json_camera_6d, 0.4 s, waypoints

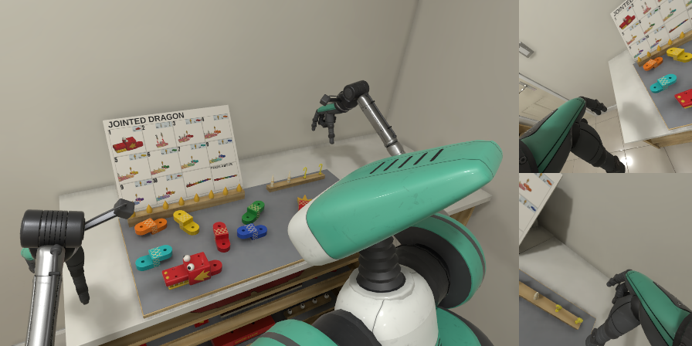R 225 -141 1253, -6 84 54, -46 -51 73, 67, tips 15 -10 124, 15 100 125, 7 44 75, -10 40 66, -21 39 60. L -341 190 638, -5 85 53, 67 42 -61, 96, tips 15 10 124, 24 -101 125, 6 -103 125, -10 -40 67, -21 -39 62. Base. Camera 726, 6 -85 -53
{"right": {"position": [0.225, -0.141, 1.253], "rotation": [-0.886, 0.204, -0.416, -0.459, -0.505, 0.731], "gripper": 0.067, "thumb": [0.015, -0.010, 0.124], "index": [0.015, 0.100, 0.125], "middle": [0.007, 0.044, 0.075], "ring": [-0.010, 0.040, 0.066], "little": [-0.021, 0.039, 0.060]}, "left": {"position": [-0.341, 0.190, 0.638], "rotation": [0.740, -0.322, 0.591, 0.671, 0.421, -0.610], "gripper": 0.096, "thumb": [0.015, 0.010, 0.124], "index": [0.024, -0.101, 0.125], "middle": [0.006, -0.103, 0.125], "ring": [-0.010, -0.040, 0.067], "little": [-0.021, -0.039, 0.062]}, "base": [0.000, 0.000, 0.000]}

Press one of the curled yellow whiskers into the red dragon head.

{"right": {"position": [0.231, -0.085, 1.280], "rotation": [-0.888, 0.200, -0.414, -0.455, -0.509, 0.731], "gripper": 0.040, "thumb": [0.015, 0.009, 0.125], "index": [0.015, 0.078, 0.126], "middle": [0.006, 0.044, 0.075], "ring": [-0.010, 0.040, 0.067], "little": [-0.021, 0.038, 0.060]}, "left": {"position": [-0.362, 0.230, 0.630], "rotation": [0.893, -0.196, 0.405, 0.446, 0.499, -0.743], "gripper": 0.059, "thumb": [0.015, -0.011, 0.124], "index": [0.024, -0.080, 0.126], "middle": [0.006, -0.083, 0.125], "ring": [-0.010, -0.040, 0.066], "little": [-0.021, -0.039, 0.060]}, "base": [0.000, 0.000, 0.000]}
